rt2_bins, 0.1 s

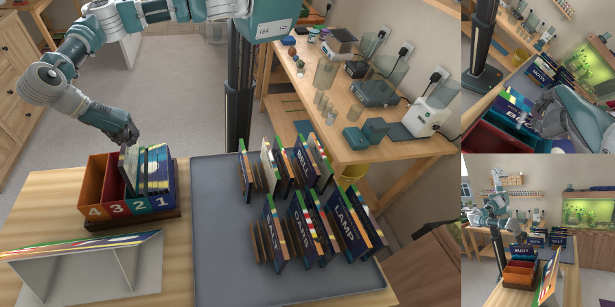R 304 -554 269, 4 -1 -100, 21 98 0, 9, tips 15 35 124, 24 59 125, 7 59 125, -10 43 56, -22 42 51. Base. Camera 844 -474 757, -60 27 -76, 40 92 1

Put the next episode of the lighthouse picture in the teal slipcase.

0 130 128 118 130 130 128 255 128 128 128 128 128 128 128 128 128 128 128 128 128 128 128 128 128 128
